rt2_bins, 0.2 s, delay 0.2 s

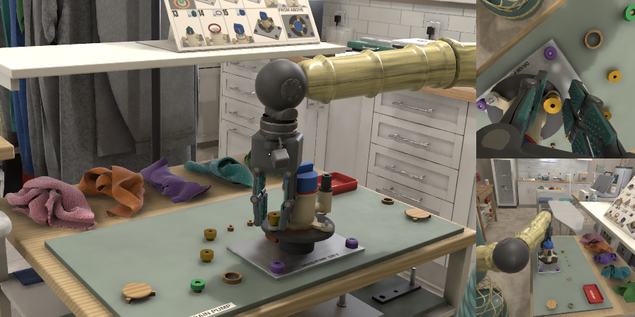R 614 -158 107, 0 0 -100, 90 45 0, 32. Camera -42 660 533, 64 -71 -30, -73 -68 3

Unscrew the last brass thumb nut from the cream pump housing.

0 134 127 128 128 128 48 182
